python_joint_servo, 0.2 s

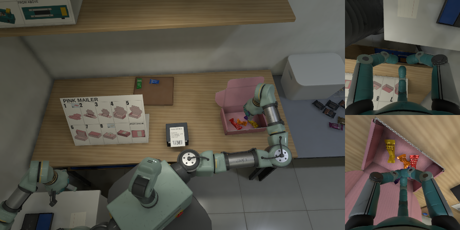R joints 88 131 -71 102 -130 128 48, 60 -673 120, 7 -4 -100, 53 85 1, 2, tips 0 -8 143, 7 -1 142, -8 8 145. L joints 104 57 -75 131 -114 132 120, 339 251 161, 0 0 -100, -1 100 0, 21, tips 0 18 132, 16 -10 133, -16 -9 133. Torso joints 248. Base. Camera -172 3 1192, 41 -29 -86, -64 -77 -4
right.servo_j([1.529, 2.286, -1.231, 1.773, -2.273, 2.230, 0.838])
right.gripper.move(0.002)
right.move_thumb(0.000, -0.008, 0.143)
right.move_index(0.007, -0.001, 0.142)
right.move_middle(-0.008, 0.008, 0.145)
left.servo_j([1.821, 0.992, -1.315, 2.280, -1.997, 2.302, 2.095])
left.gripper.move(0.021)
left.move_thumb(0.000, 0.018, 0.132)
left.move_index(0.016, -0.010, 0.133)
left.move_middle(-0.016, -0.009, 0.133)
torso.move(0.248)
base.move(0.000, 0.000, 0.000)

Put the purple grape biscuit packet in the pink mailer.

right.servo_j([1.523, 2.292, -1.234, 1.750, -2.278, 2.215, 0.824])
right.gripper.move(0.000)
right.move_thumb(0.000, 0.001, 0.139)
right.move_index(-0.004, -0.003, 0.135)
right.move_middle(0.005, -0.003, 0.135)
left.servo_j([1.822, 0.992, -1.316, 2.279, -1.997, 2.303, 2.093])
left.gripper.move(0.020)
left.move_thumb(0.000, 0.017, 0.132)
left.move_middle(-0.016, -0.009, 0.132)
